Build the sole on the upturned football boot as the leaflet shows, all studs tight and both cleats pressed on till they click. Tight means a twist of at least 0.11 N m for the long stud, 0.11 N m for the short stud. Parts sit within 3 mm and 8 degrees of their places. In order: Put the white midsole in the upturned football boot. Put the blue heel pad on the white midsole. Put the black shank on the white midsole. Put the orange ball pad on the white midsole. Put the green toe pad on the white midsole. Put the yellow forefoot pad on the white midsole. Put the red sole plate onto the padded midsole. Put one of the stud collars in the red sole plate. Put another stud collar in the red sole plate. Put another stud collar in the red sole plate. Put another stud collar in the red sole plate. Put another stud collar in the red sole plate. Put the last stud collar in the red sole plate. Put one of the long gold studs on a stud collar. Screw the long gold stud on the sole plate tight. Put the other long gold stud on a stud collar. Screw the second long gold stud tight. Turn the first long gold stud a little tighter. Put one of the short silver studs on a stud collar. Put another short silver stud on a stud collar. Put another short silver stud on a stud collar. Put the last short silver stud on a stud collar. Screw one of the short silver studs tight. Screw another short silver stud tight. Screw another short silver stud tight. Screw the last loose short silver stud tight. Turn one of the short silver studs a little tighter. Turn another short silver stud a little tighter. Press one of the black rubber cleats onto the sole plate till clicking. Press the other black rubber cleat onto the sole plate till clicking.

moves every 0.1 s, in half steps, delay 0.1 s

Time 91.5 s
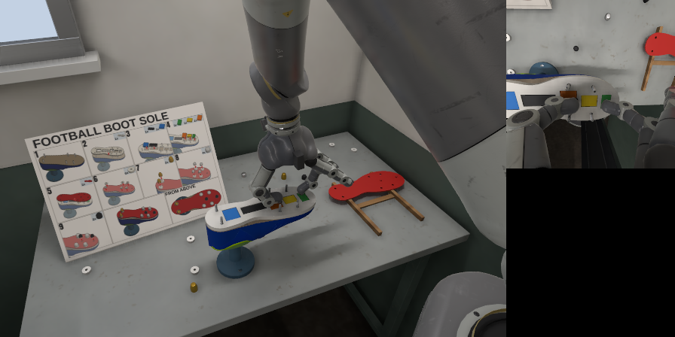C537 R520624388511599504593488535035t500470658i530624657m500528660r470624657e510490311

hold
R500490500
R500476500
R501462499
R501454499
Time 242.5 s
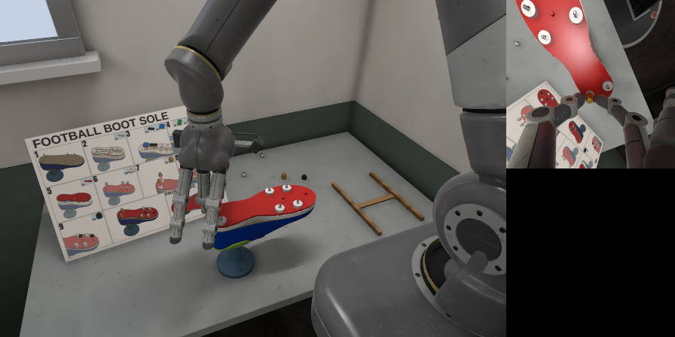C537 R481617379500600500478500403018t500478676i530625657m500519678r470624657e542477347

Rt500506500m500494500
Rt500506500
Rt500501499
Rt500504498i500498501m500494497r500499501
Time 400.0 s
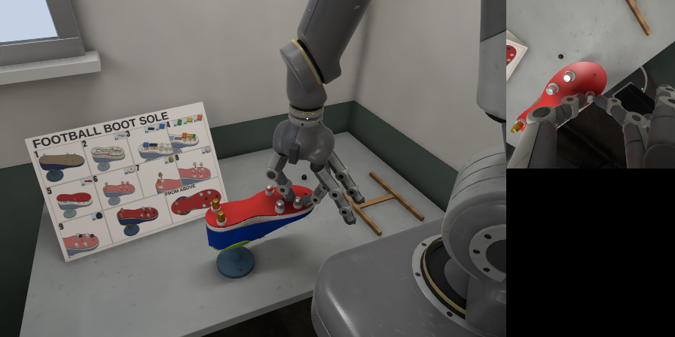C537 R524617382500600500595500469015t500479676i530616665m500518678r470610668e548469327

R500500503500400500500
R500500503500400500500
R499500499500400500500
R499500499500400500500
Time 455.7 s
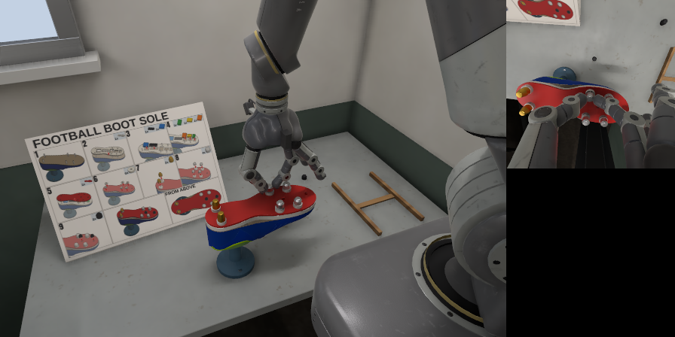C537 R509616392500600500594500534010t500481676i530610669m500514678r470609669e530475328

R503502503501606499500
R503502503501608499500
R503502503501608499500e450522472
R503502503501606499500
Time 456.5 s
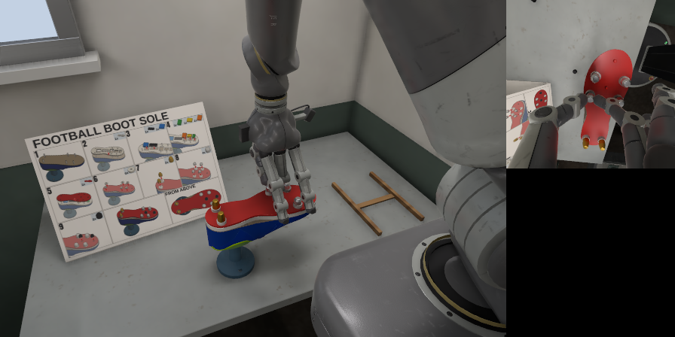C537 R509616392500600500542500409009t500483676i530610668m500515678r470609668e514482318

hold
R500500500500500500500
hold
hold
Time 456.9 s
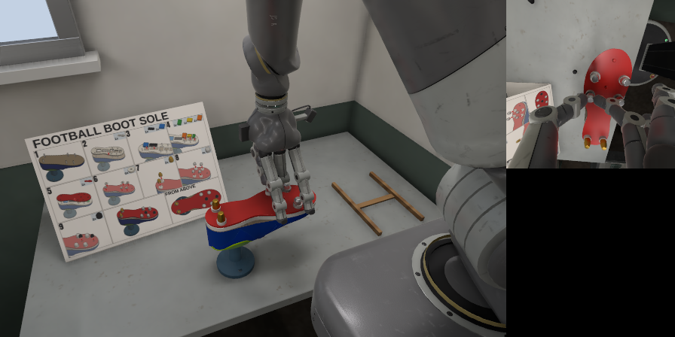C537 R509616392500600500542500409009t500483676i530610668m500515678r470609668e514482318

hold
R500500500500500500500
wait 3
R501502499500478497500t500504498i500500499
R504504499500456497500t500502499m500498499
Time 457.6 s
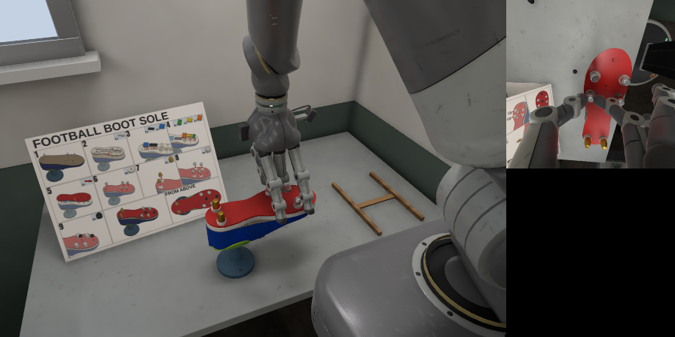C537 R509616392499600500541500409009t500483676i530610668m500515678r470609668e514482318

R504504499500428500500t500499500i500501500m500501500
R504504499499406501500t500498500i500501500m500502500
R503502500500394500500t500498500m500503500
R501502499500392500500
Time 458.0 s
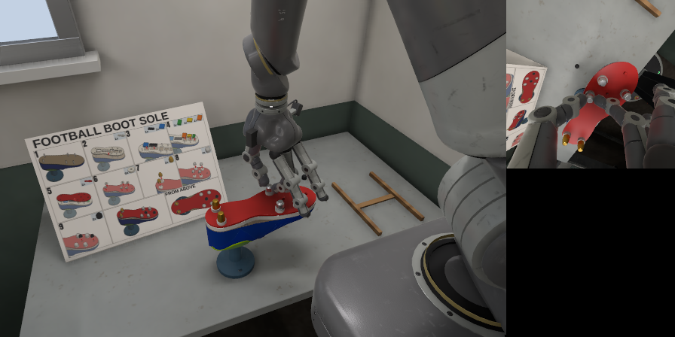C537 R510616392500600501575500434011t500481676i530612667m500516678r470609668e520478322

R500502497499392499500
R500500500500394500500
R501500501500394500500
R503500500500394500500
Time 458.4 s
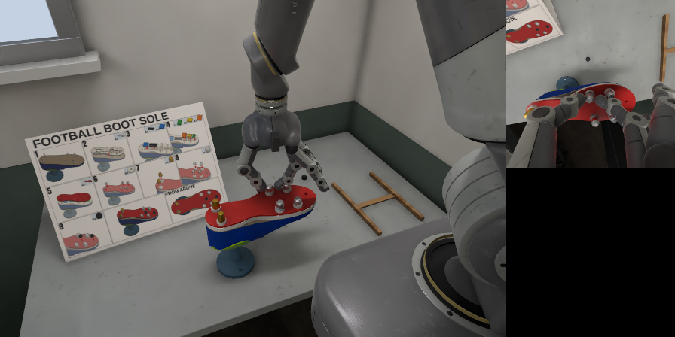C537 R510617392500600500600500509016t500479676i530610668m500518678r470609668e528475327

R500498500500394500500
R499498501500394500500
R500500503500394500500t500502499
R500500500499394499500
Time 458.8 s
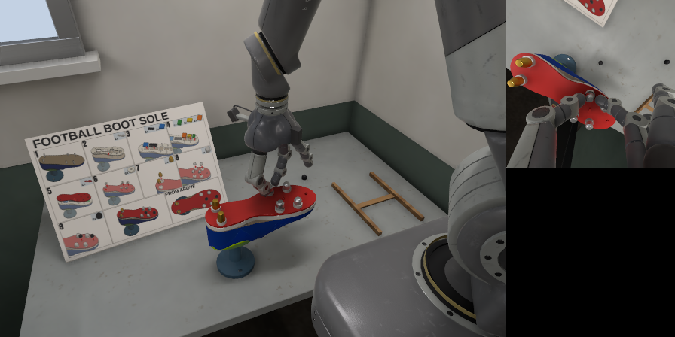C537 R509617392500600501553499585016t500479676i530610668m500518678r470609668e534473331

R500500500499394499500
R499498501499394501500
R499498501499396501500
R500500500500396500500t500500501
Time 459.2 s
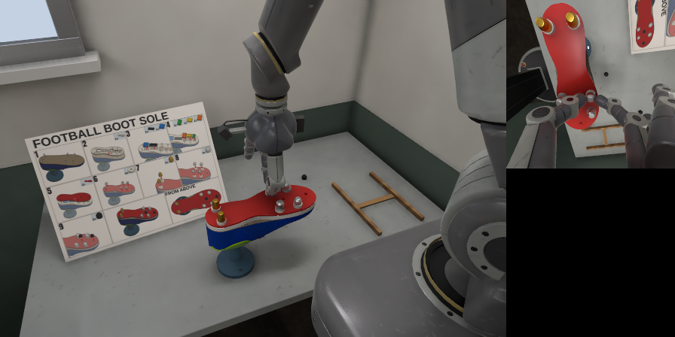C537 R509617392500600500474500596015t500480675i530610668m500518678r470609668e539473334

R500502500500394500500
R500500500500394500500
R500500500500394500500t500499500i500503498r500504498
R500500497500402500500e508500506
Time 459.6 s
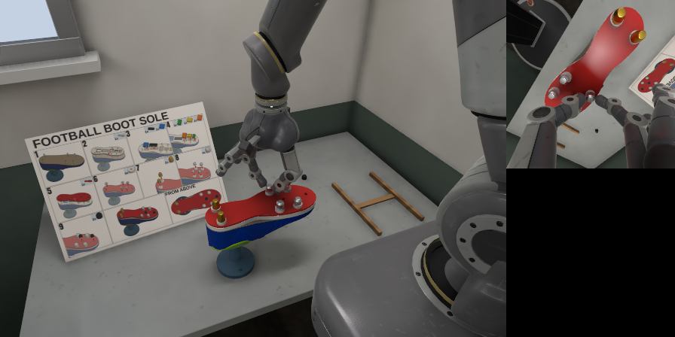C537 R509617392500600500412500547016t500480676i530610668m500518678r470609668e543473337

R501500499500440500500i500507495r500507495
R500500500500480500500i500506495r500505496
hold
hold
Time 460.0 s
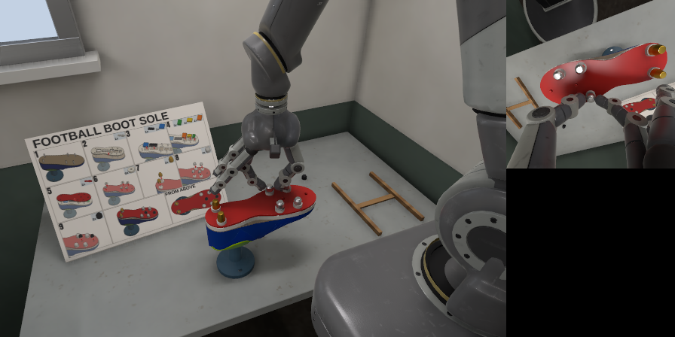C537 R509617392500600500400500501017t500479676i530616664m500519678r470616664e544472338

Rt500505500i500508494m500497501r500507494
Rt500506500m500496501r500507494
Rm500495500
Rt500502499m500496498
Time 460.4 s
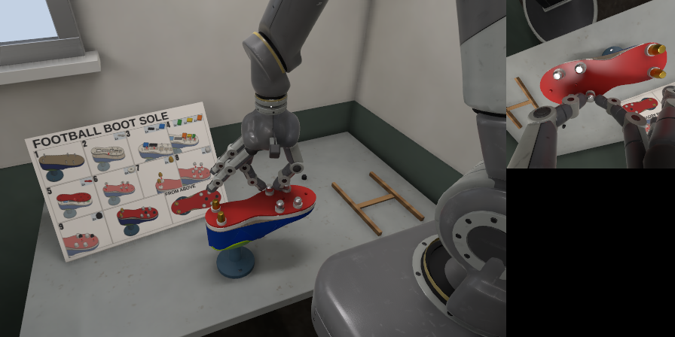C537 R509617392500600500400500502014t500480676i530621660m500518678r470621660e544472338

Rt500505497i500497503m500491496r500497502
Rt500508496i500493506m500486494r500493506
Rt500510496m500485494r500492506
R500500500500502500500i500492506m500485494r500492506
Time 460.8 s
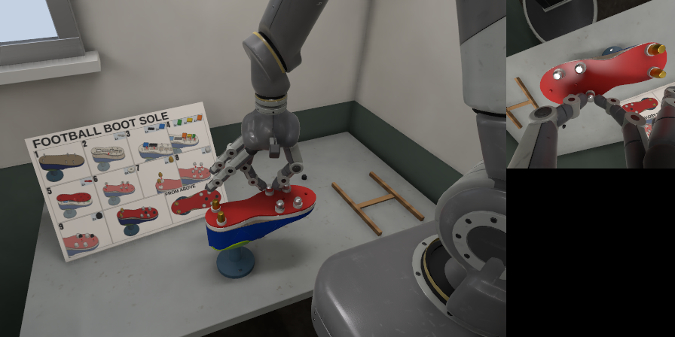C537 R509617392500600500400500502011t500482676i530622659m500516678r470621660e544472338

R501500499500506500500i500492506r500492506
R501502499500518500500i500492506r500492505
R500502500500536500500i500492505r500492505
R501502501500566500500i500492505r500492505
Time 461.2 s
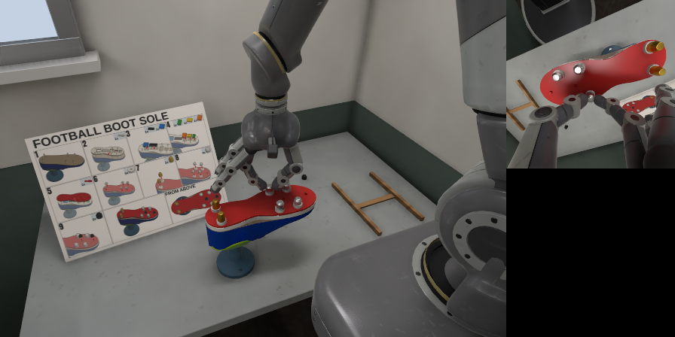C537 R509617392500600500400500508010t500483676i530612667m500516678r470611667e544472338

R501502501500592500500i500493504r500492505
R500502500500604500500i500492504r500492505
R501502501500608500500r500491504
R501502501500608500500i500494503r500493503
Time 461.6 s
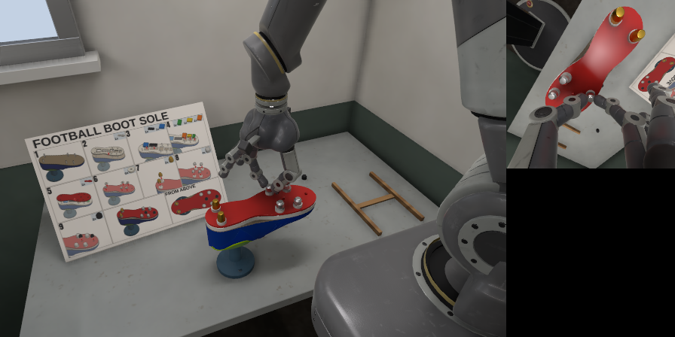C537 R509617392500600500424500565009t500483676i530603672m500515678r470602673e541473336

R501502501500608500500i500494503
R501502501500608500500
R501502501500608500500
R501502501500608500500e474504483
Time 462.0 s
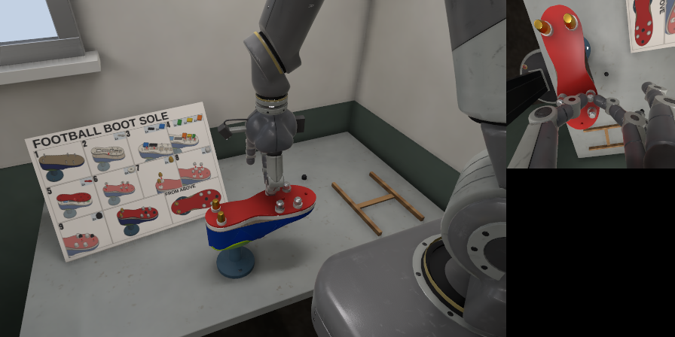C537 R509617392500600500497500600009t500483676i530596676m500515678r470595676e538473334

R501502501500608500500t500507497m500490496
R503502503501606499500t500504498i500505497m500494498r500505498
R504502502501606499500t500505498i500509495r500509496
R503502500500608500500i500511494m500495498r500511495
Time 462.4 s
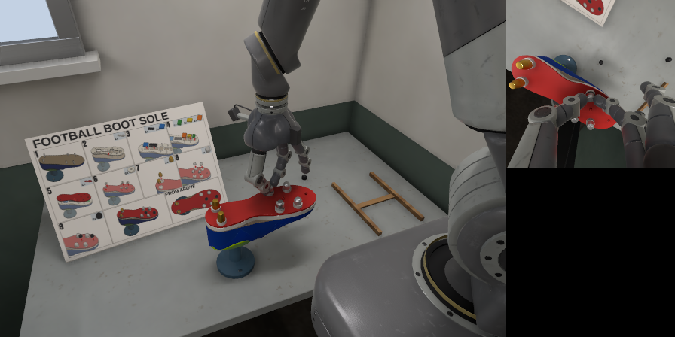C537 R509617392500600500571500571010t500481676i530596676m500515677r470596675e533474330

R501502501500608500500i500509495r500509495
R501502501501608499500i500507496r500506496
R503502500501608499500
R503502500500608500500r500502498e455518474
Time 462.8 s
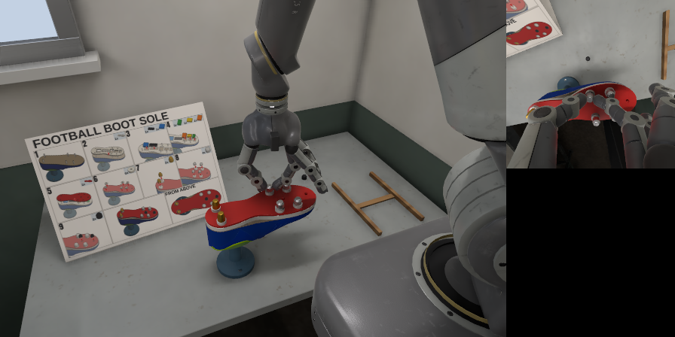C537 R509617392500600500600500496010t500481676i530607670m500514677r470608670e527476326

R503502500500608500500
R503502500500608497500
R503502500500600497500
R503502500500562500500
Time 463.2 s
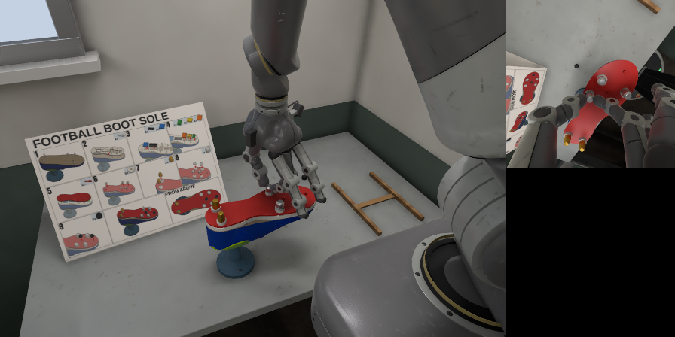C537 R509616392500600500565500424010t500481676i530609668m500514677r470609668e517480320

hold
hold
hold
R500500500500500500500
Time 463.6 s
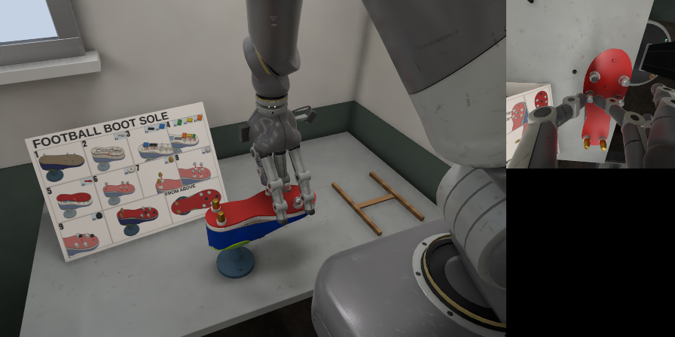C537 R509616392500600500542500409010t500482676i530609668m500515677r470609668e513482318

hold
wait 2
R500500500
hold
hold
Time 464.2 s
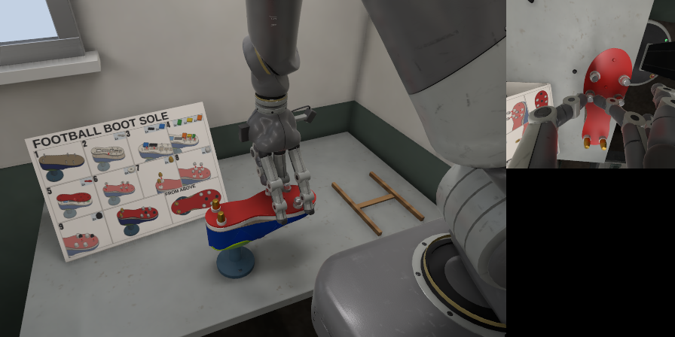C537 R509616392500600500542500409009t500482676i530609668m500515677r470609668e513482318

hold
R500500500500496500500i500501499m500495499r500501500
R503502500501480499500t500502499i500501500m500498499
R504502499500460497500t500499500i500499500m500500499r500499500
R504502499499430499500t500498500i500499501m500501500r500499500
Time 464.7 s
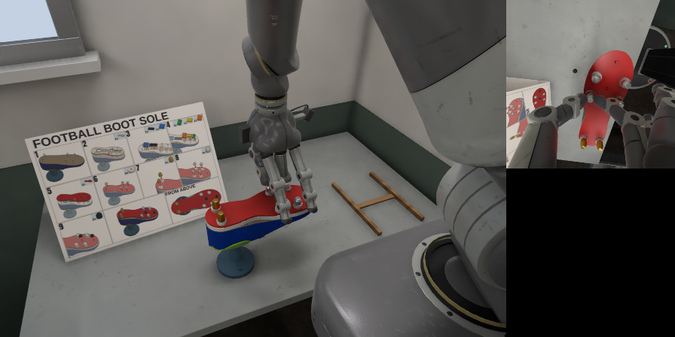C537 R509616392500600501552500414010t500482676i530611668m500515677r470611668e514481318

R504502499499406501500m500502500
R503502500499396501500
R500502500500392500500
R499502499500392500500
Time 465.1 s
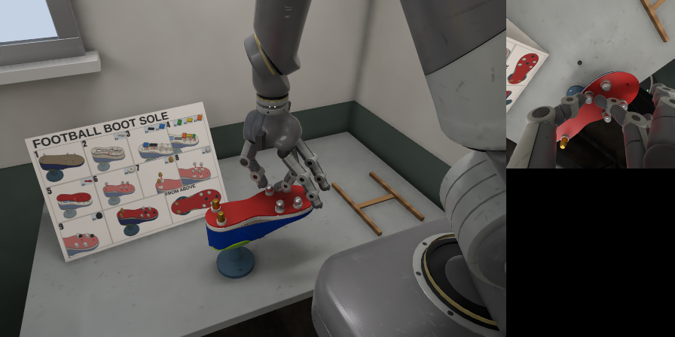C537 R510617392500600500595500469015t500479676i530609669m500517677r470609668e522477324

R501500499500394500500
R503500500500394500500
R501500501500394500500
R500500500500394500500t500502499
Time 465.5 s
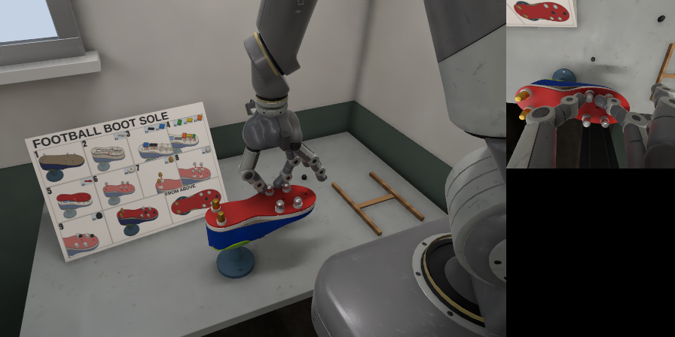C537 R510617392500600500587500549015t500479676i530609669m500517677r470609668e530475328

R501500501500394500500
R501500501500396500500t500502499
R499500501500396500500t500502499
R499500501500394500500
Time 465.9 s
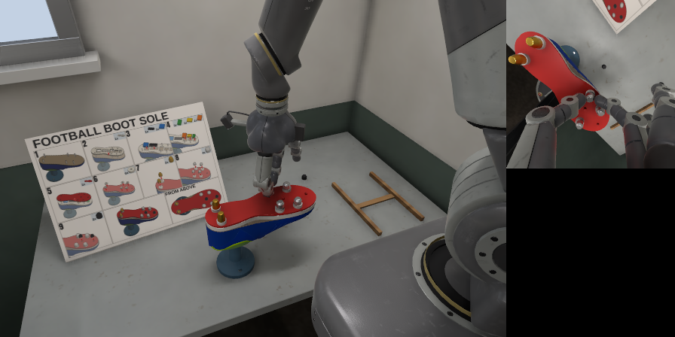C537 R510617392500600501534499594014t500479676i530609669m500517677r470609668e535473332

R499500501500394500500t500502500
R500500500499394499500
R500498500499394499500
R500500500499394501500
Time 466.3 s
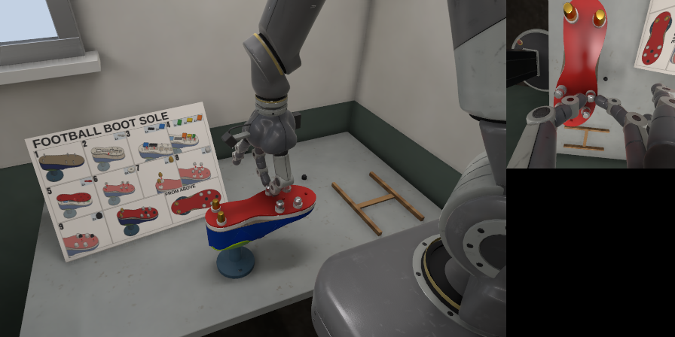C537 R509617392500600500446500584014t500481675i530609669m500518677r470609668e540473335

R500500500499396501500m500499500
R500500500500396500500
R499500499500402500500e507500505
R499500499500438500500t500500499
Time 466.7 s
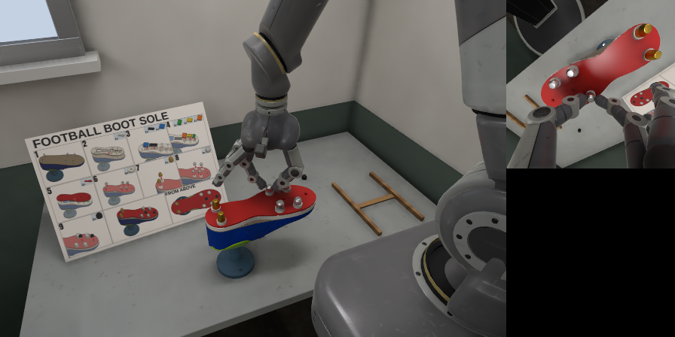C537 R509617392500600500402500519014t500481675i530609669m500518678r470609668e544473338

Rt500499500
Rm500498500
hold
Ri500515488r500515489
Rt500504499i500512491m500494498r500512492
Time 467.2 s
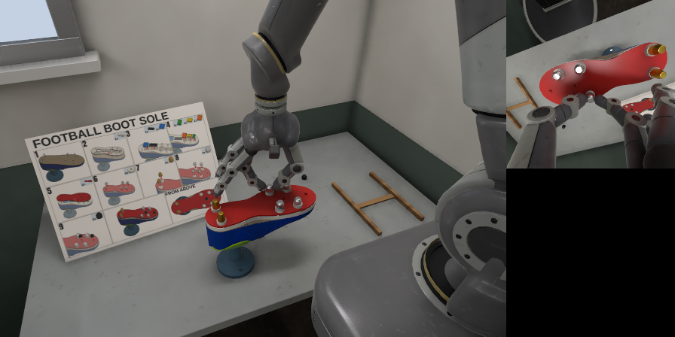C537 R509617392500600500400500502014t500480675i530609669m500517678r470609668e544473338

Rt500507497i500502498m500489495r500502500
Rt500509497i500492506m500487495r500492506
Ri500492506m500487495r500492506
R503500500500502500500i500492505r500492506
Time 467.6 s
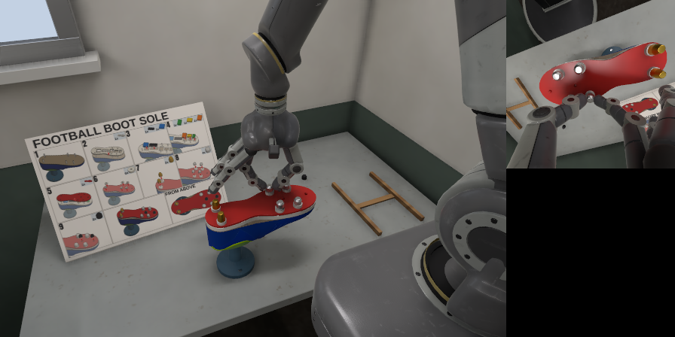C537 R509617392500600500400500502010t500482675i530615664m500515677r470617664e544473338

R503500500500506500500i500492505r500492505
R501500499500518500500i500492505r500492505
R501500499500534500500i500492505
R501500499500564500500i500492504r500494503
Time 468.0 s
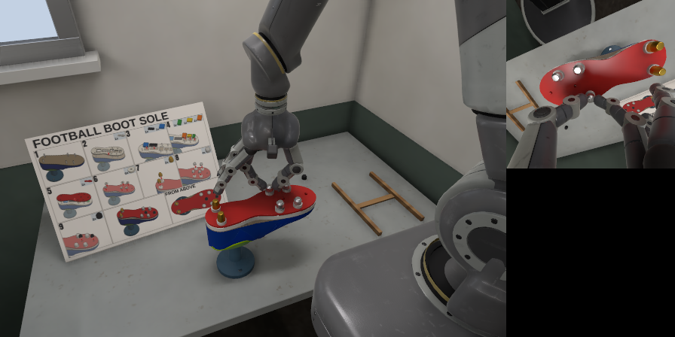C537 R509617392500600500400500509010t500483675i530606670m500515677r470606671e544473338

R503502500500594500500i500491504r500494503
R501502501500606500500
R501500501500606500500t500505498i500497502m500489496r500495502
R503500500500608500500
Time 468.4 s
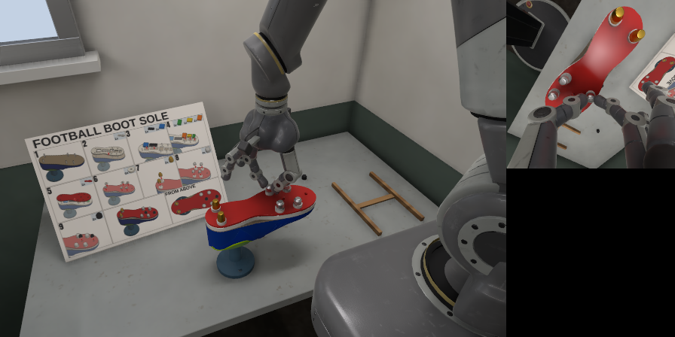C537 R509617392500600500418500558009t500483675i530597675m500516677r470600674e541473336

R503502500500606500500t500503499i500502499m500493498r500499500
R503502500500606500500t500502500i500507497m500495499r500506497
R503502500500606500500i500510495m500495498r500509495
R503502500500606500500i500510495r500509495
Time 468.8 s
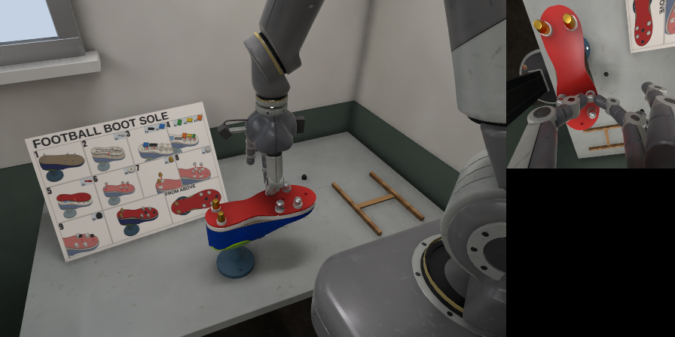C537 R509617392500600500487500599010t500482675i530596675m500516677r470597675e538473334

R503500500500608500500t500503499i500507496m500495498r500507496e471506483
R500502500500608500500i500505497m500496499r500505497
R500502500500606500500t500504498
R501502501500606500500m500497499r500502499
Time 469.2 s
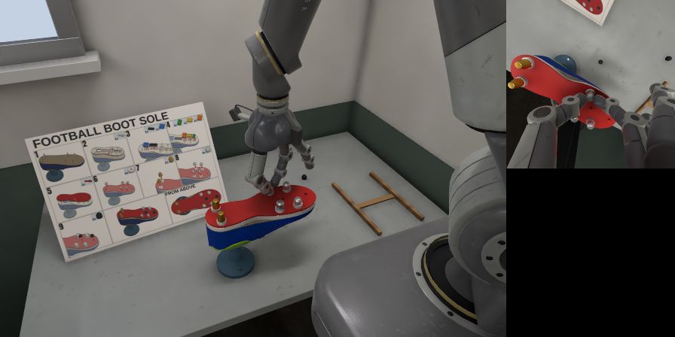C537 R510617392500600500572500570010t500481676i530608670m500514677r470608669e532474330

R500502503501606499500i500501499
R500502503501606499500
R500502503500606500500m500498500
R501502501500606500500
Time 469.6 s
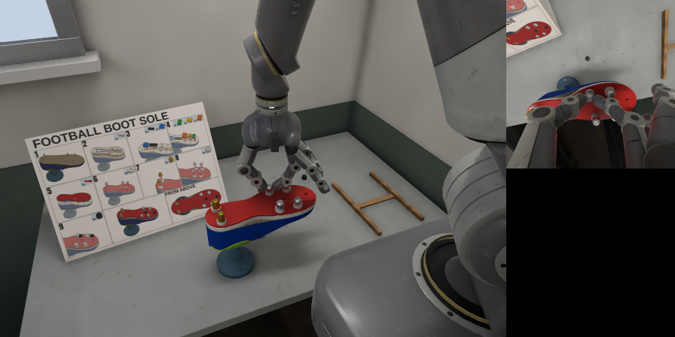C537 R510617392500600500600500506010t500481675i530609669m500514677r470610668e526476326

R501502501501606499500
R501502501501606499500
R503502500500600500500m500497499
R503502500500562500500
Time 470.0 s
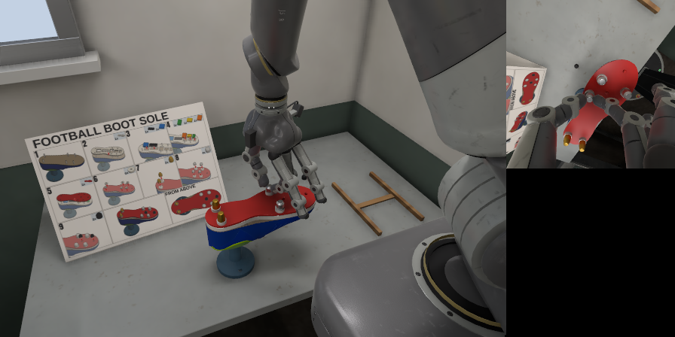C537 R509617392500600500565500424010t500481675i530610668m500514677r470610668e518479321

hold
hold
hold
R500500500500500500500
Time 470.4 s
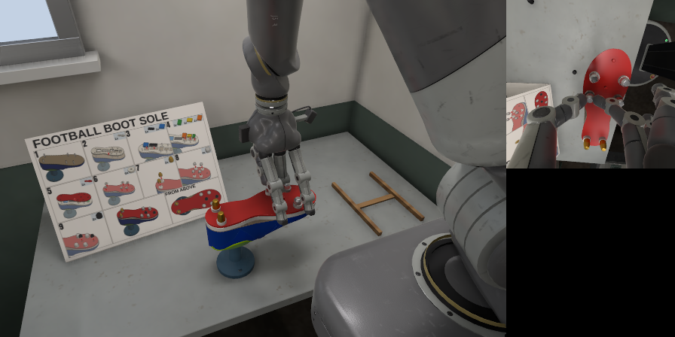C537 R510617392500600500542500409010t500481675i530610668m500514677r470610668e514481318

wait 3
R500500500500500500500
hold
hold
Rt500504499
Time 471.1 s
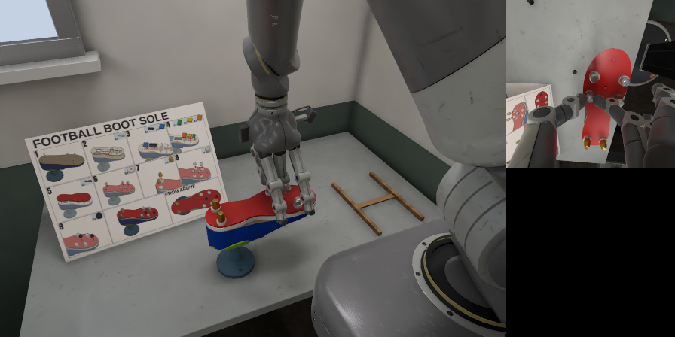C537 R509616392500600501541501409009t500482675i530610668m500514677r470610668e514481318

R500500500500494500500t500503499
R503502500499476499500t500501500m500499500
R503504500499456499500t500499500m500501500
R503504500500428500500t500498500
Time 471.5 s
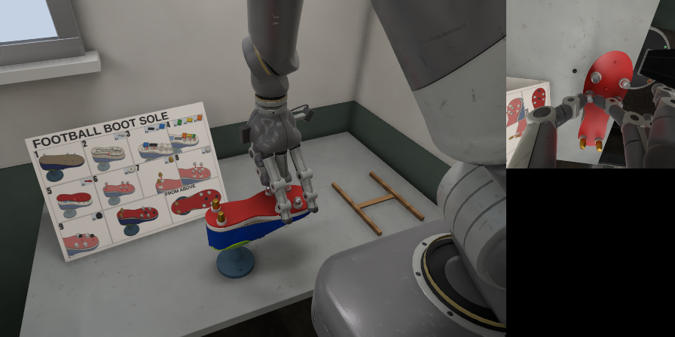C537 R509616392500600500549500413009t500482675i530610668m500514677r470610668e515481319

R501502499500404500500t500499500m500501500
R501502499500394500500
R500500500500392500500
R500500500500392500500
